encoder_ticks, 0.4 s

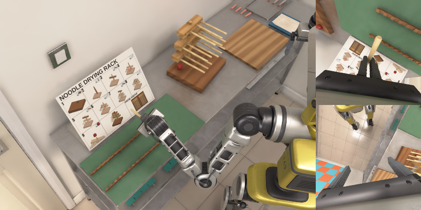R joints 117 4 -68 81 -64 115 -92, 340 29 445, 0 0 -100, 0 100 0, 110. L joints -23 16 91 123 56 -98 9, 131 597 154, 56 34 -76, -79 49 -36, 9. Torso joints 477. Base. Camera -570 426 1253, 58 10 -81, 17 -99 0
3380,2099,1271,2971,1316,3360,999,110,1781,2226,3084,3450,2682,931,2149,9,477,0,0,2048

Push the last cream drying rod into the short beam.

3379,2100,1271,2973,1316,3359,999,110,1843,2252,2945,3571,2652,920,2376,0,477,0,0,2048
